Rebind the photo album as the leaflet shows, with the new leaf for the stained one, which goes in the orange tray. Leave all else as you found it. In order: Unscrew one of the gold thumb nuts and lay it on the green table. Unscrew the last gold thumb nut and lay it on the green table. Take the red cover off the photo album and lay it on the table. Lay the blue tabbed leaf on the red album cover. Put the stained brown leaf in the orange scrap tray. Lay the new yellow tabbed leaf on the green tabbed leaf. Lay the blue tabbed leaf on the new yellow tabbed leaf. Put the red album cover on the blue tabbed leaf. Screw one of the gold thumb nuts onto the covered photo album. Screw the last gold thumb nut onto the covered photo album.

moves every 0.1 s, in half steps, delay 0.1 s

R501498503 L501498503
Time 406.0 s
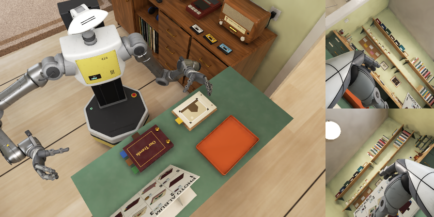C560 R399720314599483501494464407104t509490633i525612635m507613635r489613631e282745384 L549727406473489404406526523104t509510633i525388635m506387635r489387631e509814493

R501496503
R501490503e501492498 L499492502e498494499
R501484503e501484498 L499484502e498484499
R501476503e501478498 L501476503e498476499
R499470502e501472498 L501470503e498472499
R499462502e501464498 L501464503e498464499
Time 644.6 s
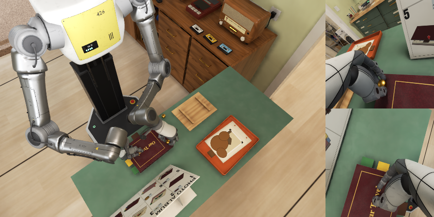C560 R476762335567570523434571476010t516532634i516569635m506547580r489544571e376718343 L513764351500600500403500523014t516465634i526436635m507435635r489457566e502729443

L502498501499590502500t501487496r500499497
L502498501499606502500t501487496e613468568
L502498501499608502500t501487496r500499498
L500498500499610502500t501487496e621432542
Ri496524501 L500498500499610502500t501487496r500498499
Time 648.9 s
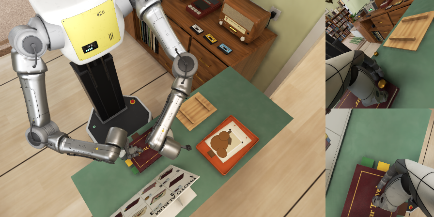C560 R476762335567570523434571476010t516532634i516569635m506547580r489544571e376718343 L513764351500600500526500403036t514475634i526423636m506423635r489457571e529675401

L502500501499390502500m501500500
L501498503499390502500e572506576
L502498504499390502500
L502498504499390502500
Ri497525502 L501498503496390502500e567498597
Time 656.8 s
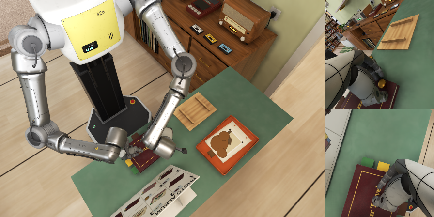C560 R476762335567570523434571476010t516532634i516569636m506547580r489544571e376718343 L513764351500600500505500400036t514476634i525423636m507423636r489457571e527673398

L502500504499392502500
L503498502499390502500e562506555
L502498501499390502500
L502498501499390502500
L501498503499390502500e573502591
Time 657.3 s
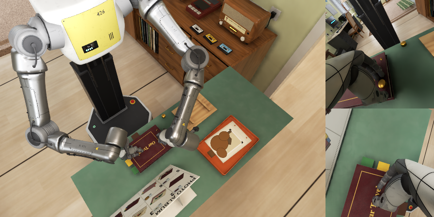C560 R476762335567570523434571476010t516532634i516569635m506547580r489544571e376718343 L513764351501600500588499452036t514475634i525423636m507423636r489456571e541675412

L501498503496390502500
L502498501496392502500e560482585
L501498503496404502500
L499498502496418502500e530492555
L493498503498424503500e513542570
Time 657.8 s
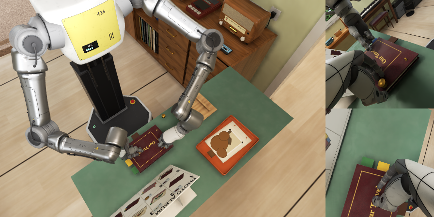C560 R476762335567570523434571476010t516532634i516570635m506547580r489544571e376718343 L514765351502600501591498541036t514475634i526423636m507423636r489456571e558671433

L493498503498424503500
L496500502497420501500
Ri496524501 L494500501496414499500
L497500501497402498500
L500500500497392498500
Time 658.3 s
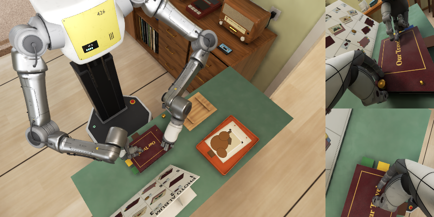C560 R476762335567570523434571476010t516532634i516570635m506547580r489544571e376718343 L513764351499600502532499595036t514475634i526423636m507423636r489456571e554693453

Ri496524502 L498498499497388498500
L498498499498388496500
L498500499501390496500e383574458
L497500501501390496500
L497500501501390496500e397532424
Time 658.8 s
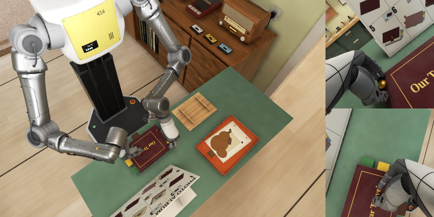C560 R476762335567570523434571476010t516532634i516570636m506547580r489544571e376718343 L513764351498600500443499582036t514475634i526423636m507423636r489456571e526721454

L497498501501412496500t501497500i500503500m500504500
L498496499501454496500t501495500i500505500m500506500
L497498501t501495500i500505500m500506500
Lt501496500i500505500m500506500
Lt501496500i500505500m500506500
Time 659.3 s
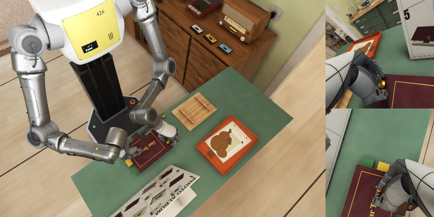C560 R476762335567570523434571476010t516532634i516569636m506547580r489544571e376718343 L513764351500600499403500523027t515471634i526428636m507428636r489456571e508726443

Lt501496500i500506500m500506500
Ri497524501 Lt501496500i500506500m500506500
Lt501496500i500506500m500501499
Lt500498499i500502499m500503498
Lt501493497i499503498m500505497r500500498
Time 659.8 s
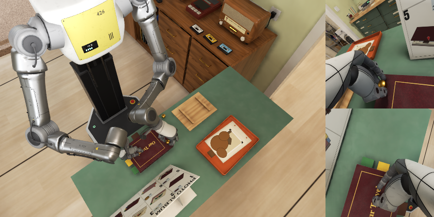C560 R476762335567570523434571476010t516532634i516569635m506547580r489544571e376718343 L513764351500600500403500523016t516467635i526435636m507434636r489456571e508726442

Lt501490497i499504498m500507498r500500497
Lt501490498m500506498r500500497
Ri496525501 L500498500500520500500t501491498r500500497
L502498501500564500500t500491498r500500497e571484541
L502500501500598500500t501491498i499505499r500500497
L502500501500608500500t501490497m500506497r500499497e616452560
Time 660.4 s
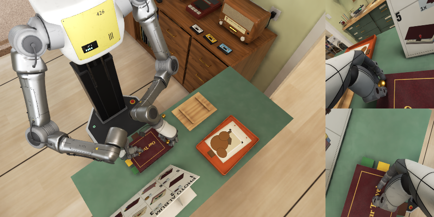C560 R476762335567570523434571476010t516532634i516569635m506547580r489544571e376718343 L513764351501600500410500544015t516466634i526435635m507435636r489456567e515725447

L501498503501608503500t501488496i499505498r500499497
L501498503501610503500t501486496m499507497r500499497
L500498500499610504500t501487496i499506498r500499497e607402513
L499498502499610504500t501487496
L499498502499604504500t501487496r500499498
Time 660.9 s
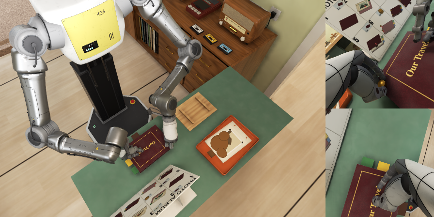C560 R476762335567570523434571476010t516532634i516570635m506547580r489544571e376718343 L513765351501600501492499600014t516466634i526436635m506436635r489455562e545706457

L500498500499590504500t501487496r500499499
Ri497524501 L500498500501578503500t501487496
L502498501501572503500t501487496
L503498499502568501500t501487496
L501496498503566499500t500488497e482478444
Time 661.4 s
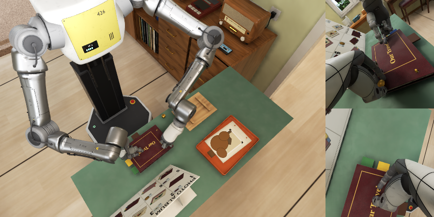C560 R476762335567570523434571476010t516532634i516570635m506547580r489544571e376718343 L513765351500600499569500572013t516465634i526436635m506436635r489454560e560673440

L500496500503572499500t500488497i498507498
L499498502503588502500t500488497
Ri496524502 L499498502503604502500t500489496
L497498501502610501500t500489497
Ri496523502 L497498501503610499500t500489496e421506402
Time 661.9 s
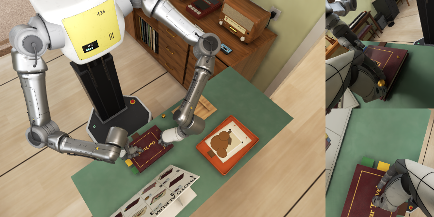C560 R476762335567571523434571476010t516532634i516570635m506547580r489544571e376718343 L513765351500600499600500503014t516465634i526435636m506435636r489454560e552674424

L497496501503610499500t500488496i499507497
L497496501504610498500t500488496e414496414
L499496502502610497500t500488497e421486424
L499496502502610497500t500487496
L499496502502610497500t500487496e449486458
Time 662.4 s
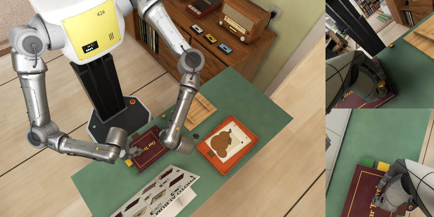C560 R476762335567570523434571476010t516532634i516569635m506547580r489544571e376718343 L513765351499600499554500416014t516466634i526436635m506436635r489454560e533673403

L499496502501596498500t500487496
L499496502501556498500t500487496
Lt500487496m501506498
Lt500487496
Lt499488497
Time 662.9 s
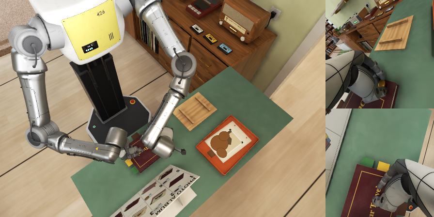C560 R476762335567570523434571476010t516532634i516569635m506547580r489544571e376718343 L513765351499600500490500400014t516466634i526436635m506436635r489454560e527671397

Lt499491498i499504499m500504498
Lt499491498
L501496503t499491498
Lt499491497
Ri497524501 Lt499491497
Lt499491497
Lt499491497
Ri497524502 Lt499492498i499504499
L501496503t500496499i500502499m500502499
Lt500500501i500499500m500499500
Lt500501500
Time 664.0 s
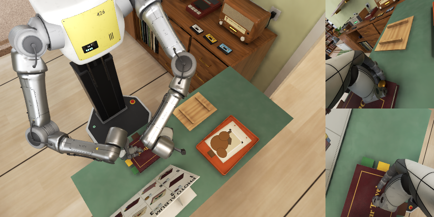C560 R476762335567570523434571476010t516532634i516569635m506547580r489544571e376718343 L513764351500600500490500400015t516467634i526436635m507435636r489454560e527671397

Li500499500m500499500
Lt500500499i500499500m500499500
Lt500501500i500498500m500498500
Lt499505500i500493500m500494500r500501502
Lt499508500i500490500m500490500r500501505
Lr500503507
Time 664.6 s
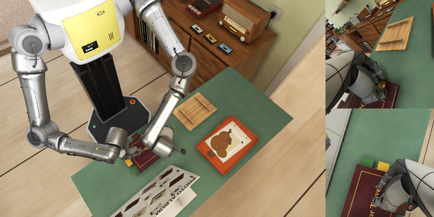C560 R476762335567570523434571476010t516532634i516569635m506547580r489544571e376718343 L513764351500600500490500400023t515470634i526432635m507431636r489454561e527670397

Lt500503500r500502507
Ri496524501 Lr500501506
Lt500499500
L501500503500468500500
Ri496524502 L501500503500422500500e509510511
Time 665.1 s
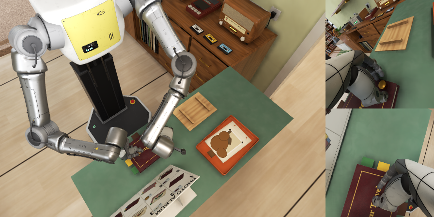C560 R476762335567570523434571476010t516532634i516569635m506547580r489544571e376718343 L513764351500600500490500400036t514476634i526424635m507423636r489457570e527671397

L501500503500396500500
L501498503499392502500e544510535
L502498504499390502500
L501498503499390502500e570504565
L502498501499390502500
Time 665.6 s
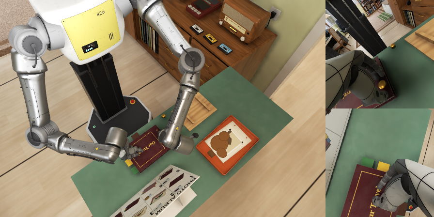C560 R476762335567570523434571476010t516532634i516569636m506547580r489544571e376718343 L513764351501600500572499430036t514475634i526424635m507423636r489456571e536673406

L502498501499390502500e573498584
L501500503498390503500
L501500503496390502500e563478582
L501498503496408502500
L499496502496432502500e529456525
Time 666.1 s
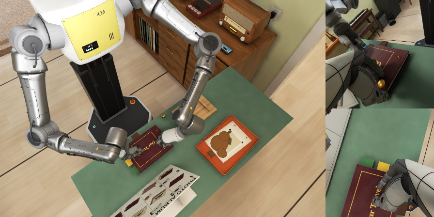C560 R476762335567570523434571476010t516532634i516569636m506547580r489544571e375718343 L513764351502600501596498527036t514475634i526424635m507423636r489456571e555669427

L499498502497444501500
L499500502499448502500e514490522
Ri497524501 L492500504498446503500e513562570
L492500504496440502500e501616598
L498500503497432501500e483628595
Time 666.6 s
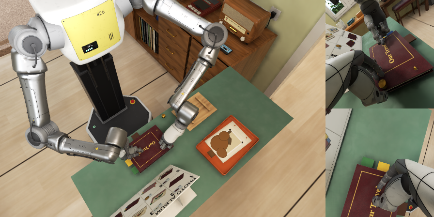C560 R476762335567570523434571476010t516532634i516569636m506547580r489544571e376718343 L513764351500600502566499575036t514475634i526424635m507423636r489456571e561667436

L499500502497424498500
L498500499497408498500
Ri496524501 L500500500497394498500
L500500500497390498500e405616515
L500500500498388496500
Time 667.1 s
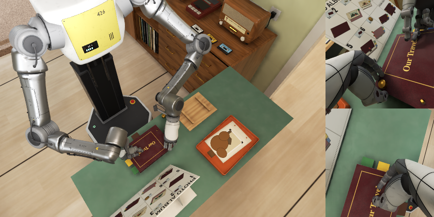C560 R476762335567570523434571476010t516532634i516569635m506547580r489544571e376718343 L513764351499600501494499600036t514475634i526424635m507423636r489456571e549702456

L498500499499390497500e392580462
L497500501501390496500
L497500501501390496500e386548429
L494500501502406497500t500498500i500502500m500504499e414524431
L494498501502450497500t501496500i500504500m500506499
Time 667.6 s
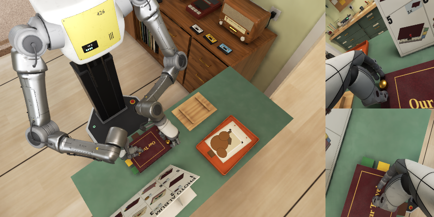C560 R476762335567570523434571476010t516532634i516570635m506547580r489544571e376718343 L514764351498600499410499545036t514475634i526424635m507423636r489456571e520722447

Lt501496500i500504500
Lt501496500i500504500m500505500
Lt501497500i500504500m500504500
Lt500497500i500504500m500504500
Lt501497500i500505500m500505500
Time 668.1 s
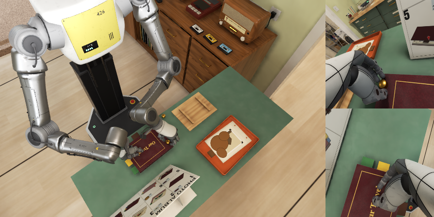C560 R476762335567570523434571476010t516532634i516570635m506547580r489544571e376718343 L513764351500600500403500524024t515470634i526429635m507431635r489456571e515723441

Lt501497500i500505500
L502500501500498500500t501497500i499505500m499500500
Lt501497500i499500500
L499500502i499502499m500502499
Lt500493498i499504498m500505498r500500498
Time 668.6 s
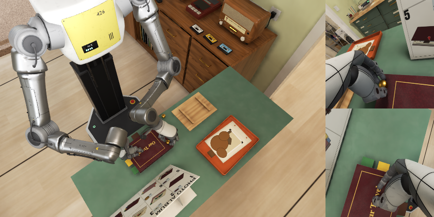C560 R476762335567570523434571476010t516532634i516569635m506547580r489544571e376718343 L513764351500600500403500523017t516467634i526434636m506434635r489456571e515723441

Lt500496499i500504499m500504499r500500497
Lt500495498i499505499r500500497
L500498500500518500500t500494498m500503499r500500497
L500498500500558500500t500493498m500504499r500500497e563480536
L500500500500590500500t500492498i499505498r500500497
